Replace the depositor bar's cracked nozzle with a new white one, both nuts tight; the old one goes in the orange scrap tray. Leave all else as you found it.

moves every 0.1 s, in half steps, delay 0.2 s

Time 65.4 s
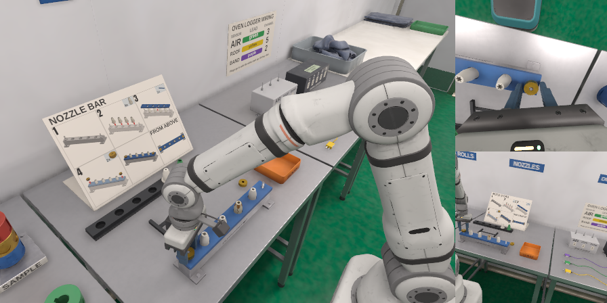C538 R476661355500600501453501412037e549545341

R500498502500630500500
R500500502500630502500
R500500500500630502500
R502500498500630500500
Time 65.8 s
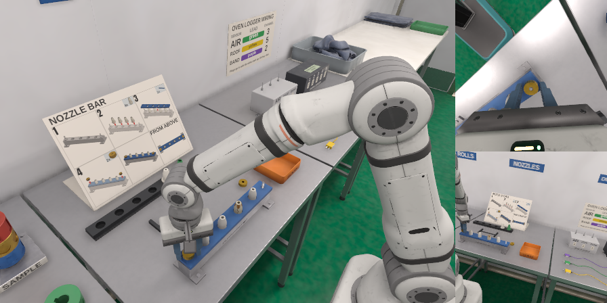C538 R477660355501600500402501481037e549545341

R502498498500630500500
R500500500500630500500
R500500500500630500500
R500500500500622500481
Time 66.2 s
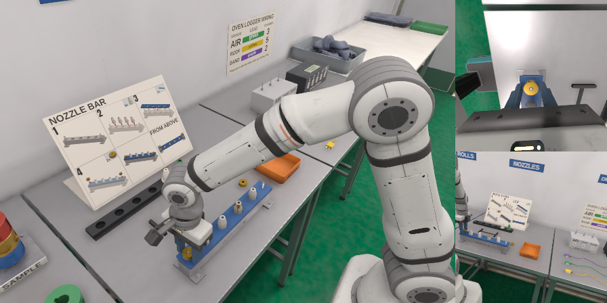C538 R477660355501600500424500565037e549545341

R500500500500580500500
hold
hold
hold
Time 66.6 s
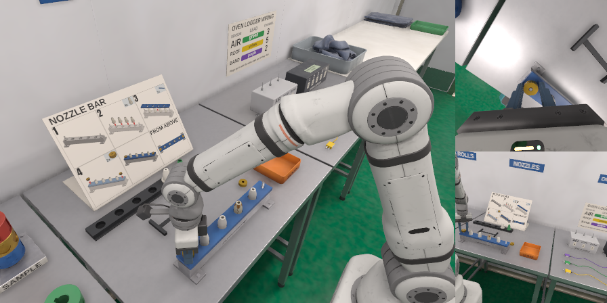C538 R477661354500600500488500599032e549545341

hold
R500500502500452500500
R500498502500404500500
R498498502500374500500
R498500502500372500500
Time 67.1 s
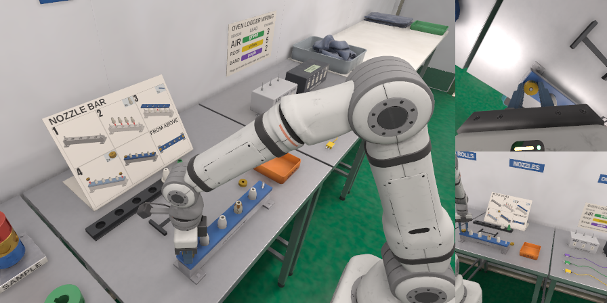C538 R477661354500600500484501599029e549545341

R500500502500370500500
R500500500500370500500
R500500500500370500500
R500500500500372500500
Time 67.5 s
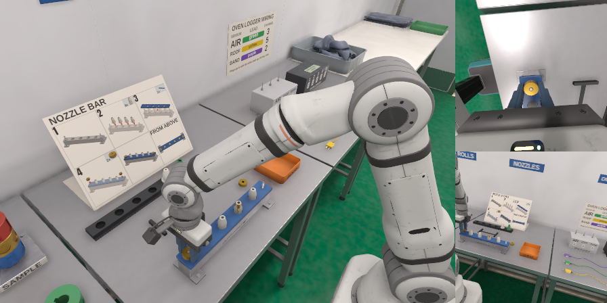C538 R477660355501600500415501552029e549545341

R500500500500372500500
R500500502500372500500
R500500502500372500500
R500500502500372498500
